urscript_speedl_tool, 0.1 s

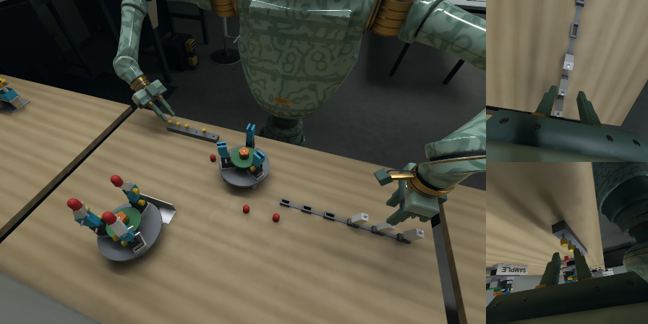R -291 547 655, 58 71 -40, 57 0 82, 25. L 354 506 242, -1 100 1, 36 0 93, 40. Base. Camera 615, -1 79 62, 100 2 0

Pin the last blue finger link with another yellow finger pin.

speedl(in_tool([0.000, 0.000, 0.000, 0.00, 0.00, 0.00]), a=5) # right
rq_move(196) # right
speedl(in_tool([-0.038, -0.009, 0.098, -0.03, 0.03, -0.05]), a=5) # left
rq_move(163) # left
set_base([0.000, 0.000, 0.00])
